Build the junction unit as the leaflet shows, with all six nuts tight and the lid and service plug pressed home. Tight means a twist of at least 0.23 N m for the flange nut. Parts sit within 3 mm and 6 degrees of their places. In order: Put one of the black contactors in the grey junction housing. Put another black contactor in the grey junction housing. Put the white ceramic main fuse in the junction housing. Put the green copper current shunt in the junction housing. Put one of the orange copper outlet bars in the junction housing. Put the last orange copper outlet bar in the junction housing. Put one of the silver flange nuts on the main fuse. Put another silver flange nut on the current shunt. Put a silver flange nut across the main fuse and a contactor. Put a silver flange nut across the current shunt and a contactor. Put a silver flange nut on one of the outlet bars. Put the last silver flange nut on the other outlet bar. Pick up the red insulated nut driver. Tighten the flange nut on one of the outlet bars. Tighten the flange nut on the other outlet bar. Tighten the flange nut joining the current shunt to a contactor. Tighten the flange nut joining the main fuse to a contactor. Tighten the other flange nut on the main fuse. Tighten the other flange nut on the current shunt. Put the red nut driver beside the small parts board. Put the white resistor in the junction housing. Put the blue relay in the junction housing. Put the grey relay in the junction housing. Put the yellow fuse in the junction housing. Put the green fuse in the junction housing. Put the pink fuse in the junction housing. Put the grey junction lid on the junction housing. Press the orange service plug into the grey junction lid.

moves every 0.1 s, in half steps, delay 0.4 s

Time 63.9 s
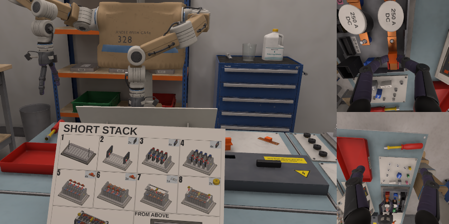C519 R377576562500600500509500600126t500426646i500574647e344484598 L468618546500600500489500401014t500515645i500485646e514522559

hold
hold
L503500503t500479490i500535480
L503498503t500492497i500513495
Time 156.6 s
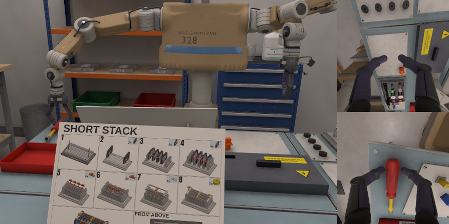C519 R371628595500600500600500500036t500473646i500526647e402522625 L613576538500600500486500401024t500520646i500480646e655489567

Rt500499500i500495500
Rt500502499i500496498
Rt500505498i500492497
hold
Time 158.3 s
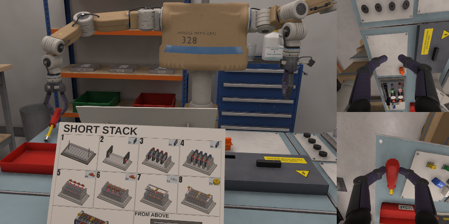C519 R371609588500600498600500500026t500477646i500520646e401514628 L613576538500600500486500401024t500520646i500480646e655489567

R504456420480500499500
R504466423482500500500
R503476437483500502500
R503486456489500501500
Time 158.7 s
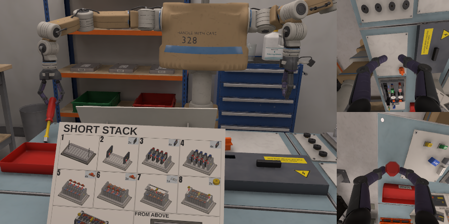C519 R371594574500599486600500500026t500477646i500520646e401510625 L613576538500600500486500401024t500520646i500480646e655489567

R502492476
R502496494497500500500
hold
hold
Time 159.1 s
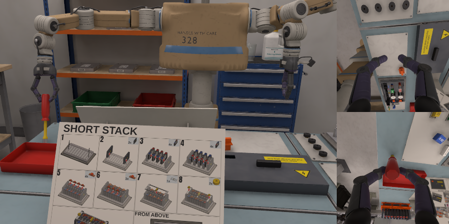C519 R371588559500597474600500500025t500478646i500519646e403509618 L613576538500600500486500401024t500520646i500480646e655489567

Rt500509497i500489497
R503498503t500519493i500475490
Rt500529486i500462479
Rt500531484i500458475
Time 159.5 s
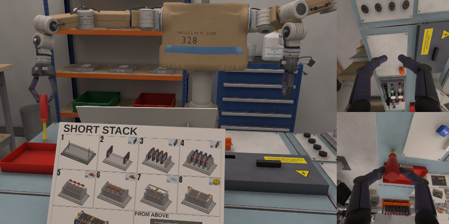C519 R371588556500596472600500500025t500478646i500519646e403510618 L613576538500600500486500401024t500520646i500480646e655489567

Rt500531484i500457474
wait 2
R503476503
R503456503
R503444503
R503440503
R504440501e506468490
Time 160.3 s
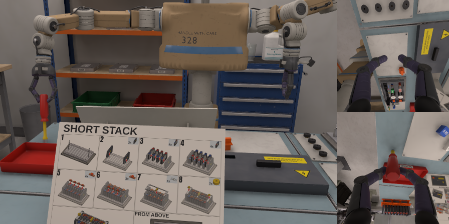C519 R371588557500596473600500500023t500480645i500519646e403509618 L613576538500600500486500401024t500520646i500480646e655489567

R509444502502496501500e509464486
R528452500502472501500e508468491
R554464498503446503500e508474491
R579480493505418504500e512472479
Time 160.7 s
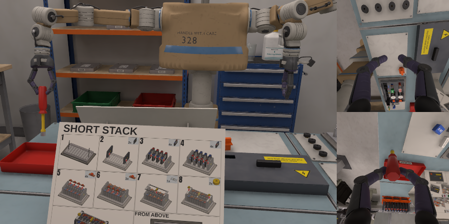C519 R370576557500596472600500500023t500480645i500519646e403503618 L613576538500600500486500401024t500520646i500480646e655489567

R599492491505400504500e516474469
R607494490506392502500e522478458
R609496492507388504500e528478451
R610498490505386504500e532476446
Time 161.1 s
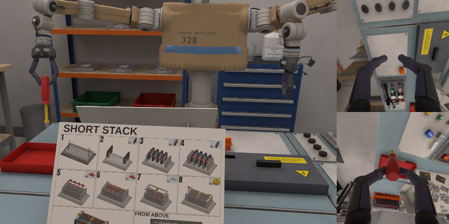C519 R378568556506597475596501528023t500480645i500519646e405497617 L613576538500600500486500401024t500520646i500480646e655489567

R609496492502388504500
R609496492501388506500
R611496491499388504500
R611496491499390504500
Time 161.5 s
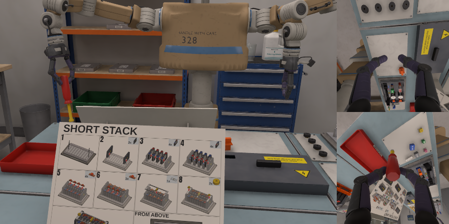C519 R398568553517598488554501584023t500480645i500519646e408493611 L613576538500600500486500401024t500520646i500480646e655489567

R613496490498388506500
R611496491496388505500
R609496492496390502500e561472455
R609496494494388501500e564472457
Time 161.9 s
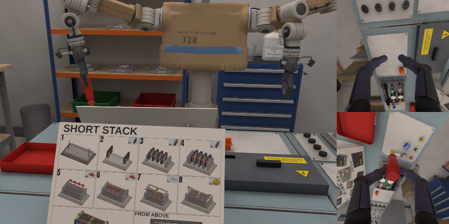C519 R424568551516599505463501593023t500480645i500519646e417487599 L613576538500600500486500401024t500520646i500480646e655488567

R609496494494388498500e566476461
R607496493493390496500e568478465
R602496494493394496500e565484469
R588498495494406498500e558494471
